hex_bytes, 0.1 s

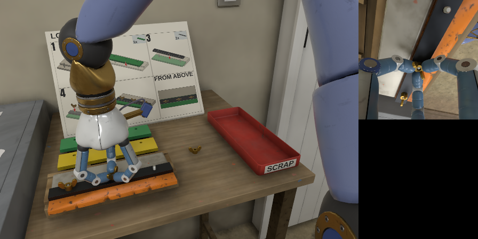R -136 329 393, 1 100 0, 18 0 -98, 9, tips 0 -13 131, 12 8 132, -10 4 131. Base. Camera 381, -1 46 89, 100 2 0

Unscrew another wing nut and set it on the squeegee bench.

800800800800800800EB68007F28028008008007FF80F801800800800
